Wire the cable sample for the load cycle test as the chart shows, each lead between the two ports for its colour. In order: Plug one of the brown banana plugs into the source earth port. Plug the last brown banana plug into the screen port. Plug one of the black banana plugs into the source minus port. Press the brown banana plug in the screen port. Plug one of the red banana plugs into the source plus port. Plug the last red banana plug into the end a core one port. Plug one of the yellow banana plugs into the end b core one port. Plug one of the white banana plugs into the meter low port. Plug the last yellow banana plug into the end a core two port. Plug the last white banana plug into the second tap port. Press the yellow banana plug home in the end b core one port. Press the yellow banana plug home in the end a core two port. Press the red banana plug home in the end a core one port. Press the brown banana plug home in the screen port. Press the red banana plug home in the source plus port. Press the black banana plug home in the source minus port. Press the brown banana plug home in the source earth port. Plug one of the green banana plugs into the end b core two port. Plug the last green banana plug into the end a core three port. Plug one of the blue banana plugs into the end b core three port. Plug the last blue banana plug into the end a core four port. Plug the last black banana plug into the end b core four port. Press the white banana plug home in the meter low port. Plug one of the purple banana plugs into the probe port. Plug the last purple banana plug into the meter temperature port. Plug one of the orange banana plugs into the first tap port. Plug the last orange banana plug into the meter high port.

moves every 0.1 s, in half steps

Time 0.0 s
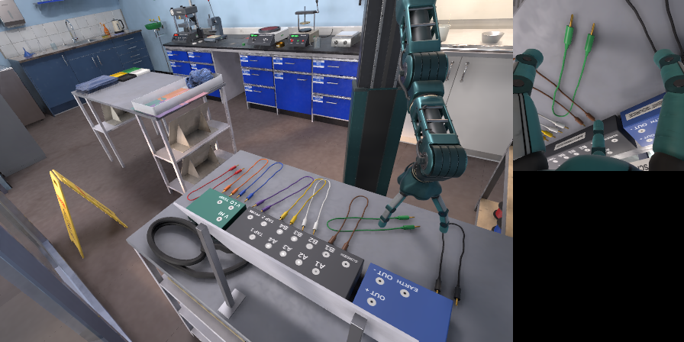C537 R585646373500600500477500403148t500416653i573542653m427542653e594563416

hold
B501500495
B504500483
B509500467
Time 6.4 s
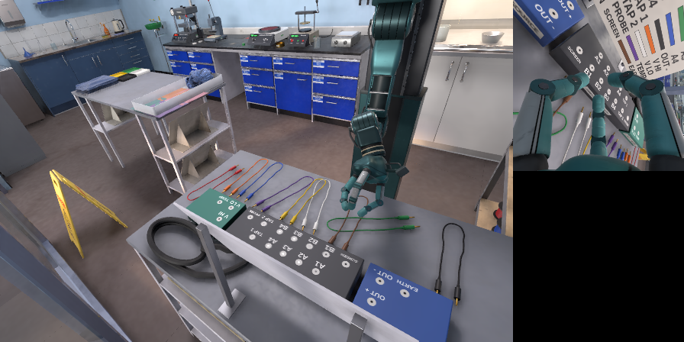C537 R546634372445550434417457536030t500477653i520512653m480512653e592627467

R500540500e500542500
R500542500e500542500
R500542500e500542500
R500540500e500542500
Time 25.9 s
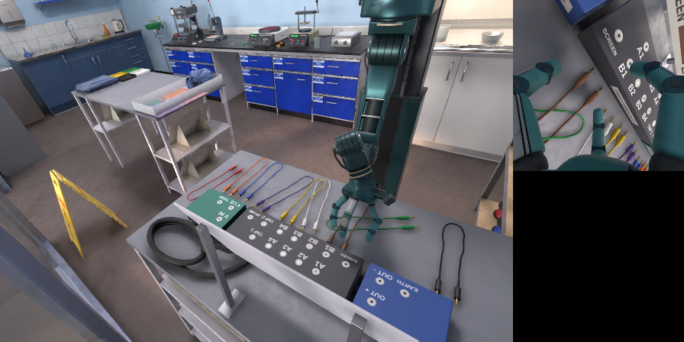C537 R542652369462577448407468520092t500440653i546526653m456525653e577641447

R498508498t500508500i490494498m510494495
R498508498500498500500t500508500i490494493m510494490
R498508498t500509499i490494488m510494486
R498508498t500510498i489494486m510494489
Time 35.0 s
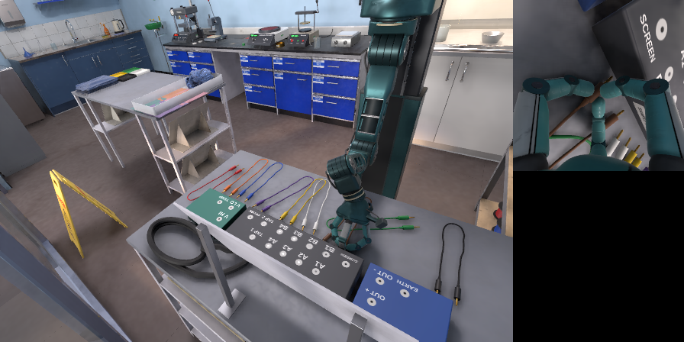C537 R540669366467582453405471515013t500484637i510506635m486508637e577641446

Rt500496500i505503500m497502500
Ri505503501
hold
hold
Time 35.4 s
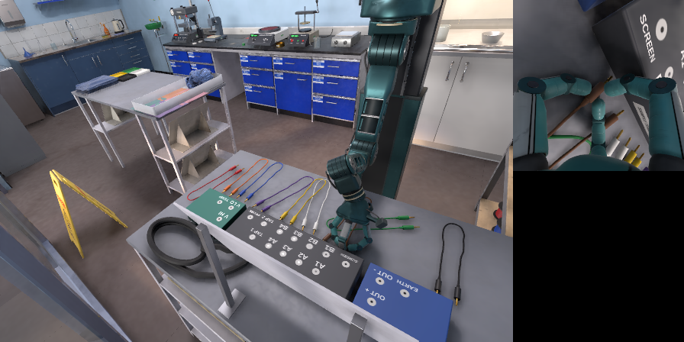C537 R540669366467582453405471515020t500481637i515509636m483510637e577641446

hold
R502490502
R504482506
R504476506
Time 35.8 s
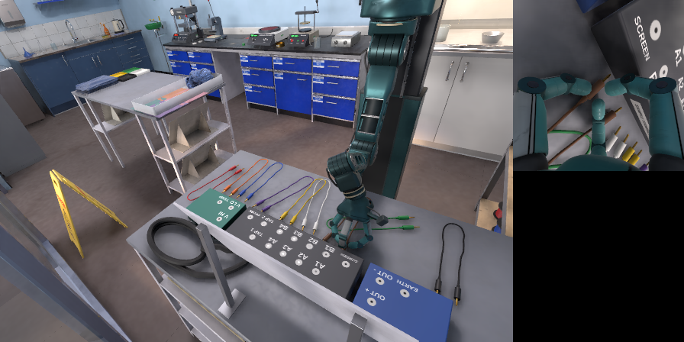C537 R540667366467582453405471515021t500481637i515509636m483510637e577641446

R504476506498500500500
R506474506489500507500
R507472511481500513500
R507468513477500516500
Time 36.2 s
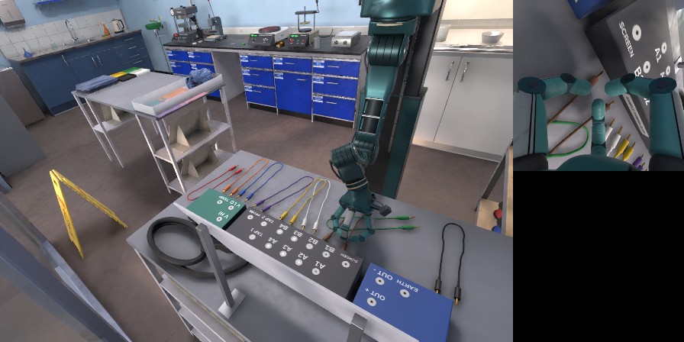C537 R542661368463575445407467518021t500481637i515509636m483510637e579643450

R507466513477500516500
R507468511477500516500
R507470511475500516500
R509470511475500516500
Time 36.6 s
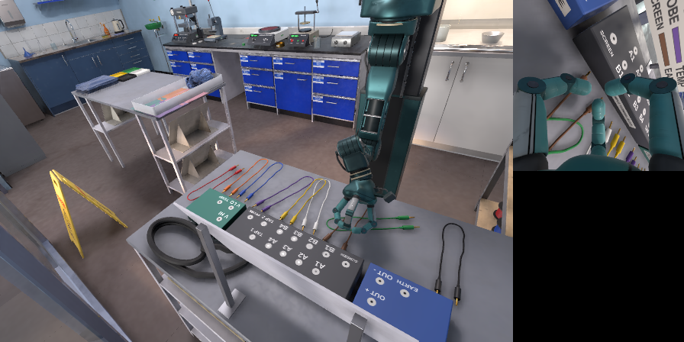C537 R543653370454559433412460525021t500481637i516509636m483510637e585646458

R509470511477500516500
R506480506485500511500
hold
hold
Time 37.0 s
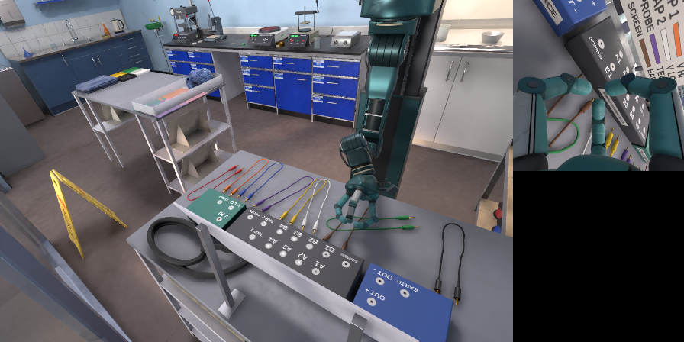C537 R544649371451550429414457529021t500481637i516509636m483510637e589647464

hold
Ri501501501
Rt500493506i507504507m494504506
Rt500476515i524514516m477513516
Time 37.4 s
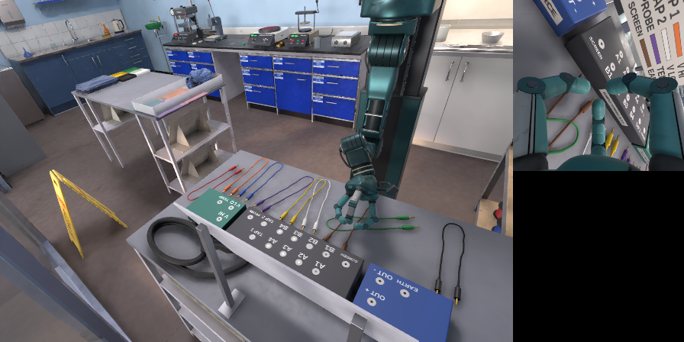C537 R544649371451550429414457529030t500477641i520511641m480512641e589647464

Rt500454517i541523517m460523517
Rt500447509i547527508m453527508
Rt500464501i532519500m468518500
Rt500479497i519511497m481511497
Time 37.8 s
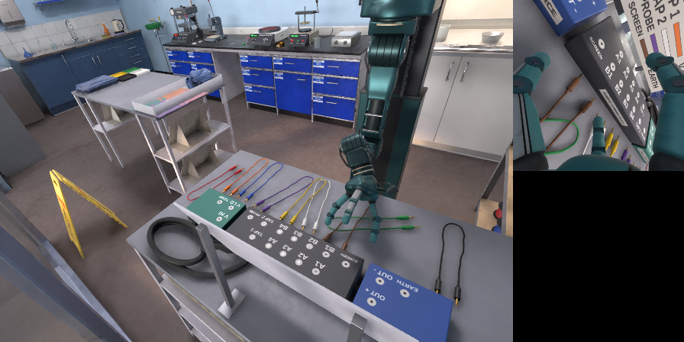C537 R544650371451550429414457529140t500421654i567539654m432539654e589647464

Rt500492498
Rt500496499
Rt500498500
Rt500499500
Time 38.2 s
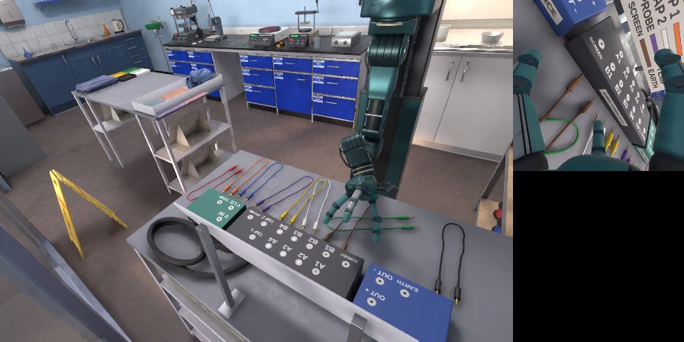C537 R544650371451550429414457529148t500415653i573542652m427542653e589647464

Rt500506500i497498500m503498500
R498504500t500513500i492496500m508496500
R498510498i490494500m510494500
R498512498t500509500i490494500m509495500
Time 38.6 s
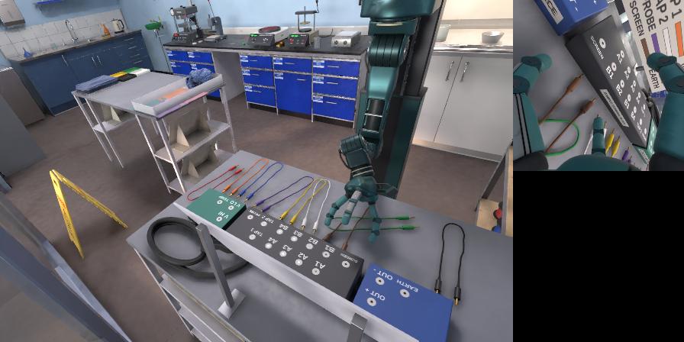C537 R544650371451550429414457528134t500426653i566538653m434538653e589647464

R498510498t500506500i490494500m509495500
R498510498t500505500i490494500m509495500
R498510498t500505500i490494500m509495500
R498510498t500506500i490494500m509495500
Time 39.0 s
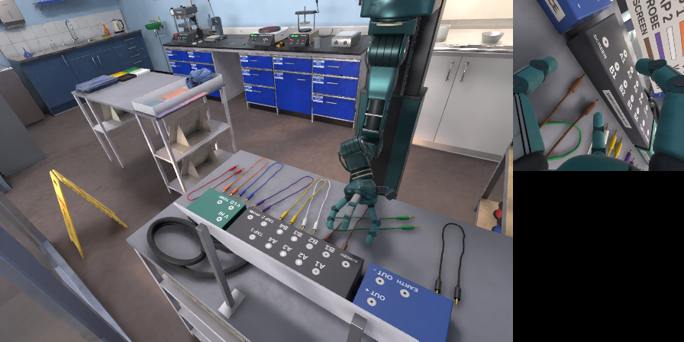C537 R543653370451550429414457528108t500434653i552530653m446531653e589647465

R498510498t500507500i490494500m509495500
R498510498t500508500i490494500m510494500
R498510496t500508500i490494500m510494500
R498510496500502500500t500508500i490494500m510494500
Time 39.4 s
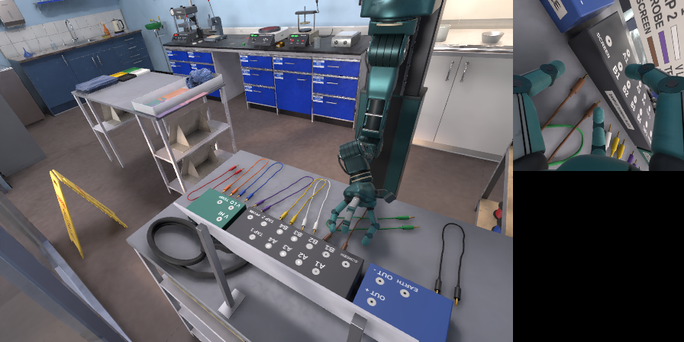C537 R543655370451550429415457529083t500444653i540523653m458524653e589647465

R498510496t500508500i489494500m510494500
R498512498t500508500i489494500m511494500
R498510498t500511500i489494500m511494500
R498510498t500512500i489494500m511494500
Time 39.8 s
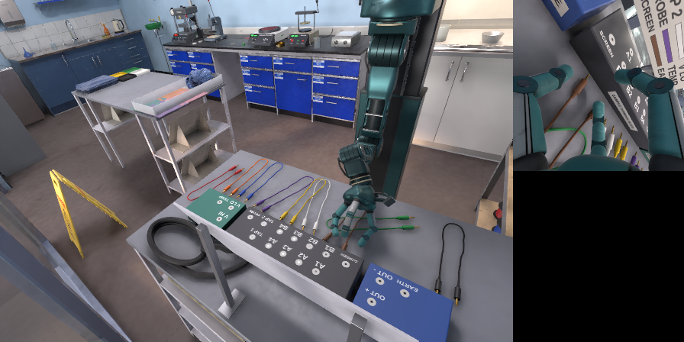C537 R542657369450550429415457529060t500454653i529517653m469518653e590647465

R498510498t500513500i489494500m511493500
R498510498t500513499i495497499m511494499
R498510498t500513499i495497499m506497499
R498514498t500513500m504498500
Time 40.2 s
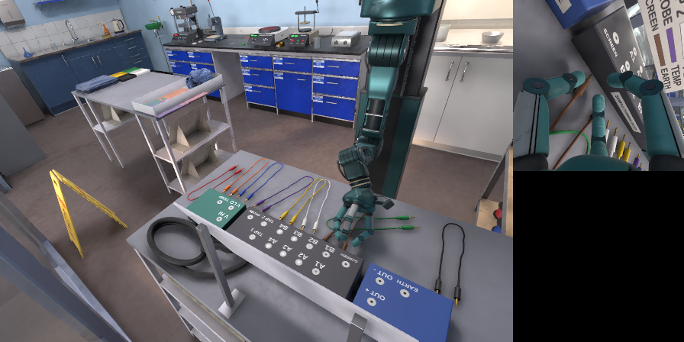C537 R542660368450550429415457529031t500473652i519511652m481511652e590647466

R500516500t500502499i495497498m504498498
R500514500t500509496i485491493m516491493
R500514500t500504500i500500501m501500500
R500516500t500507499i496498499m505497498
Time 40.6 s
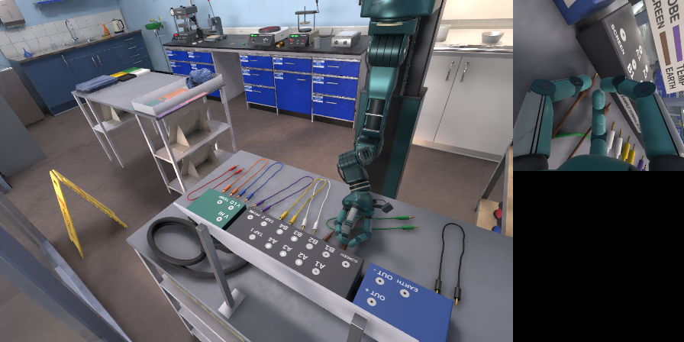C537 R542663368450550429415457529014t500481651i512507650m489507650e590648466

R500516500t500496502i507504503m493504503
R500516500t500499501i502501501m498501501
R502516500i505503502m495503502
R502510500
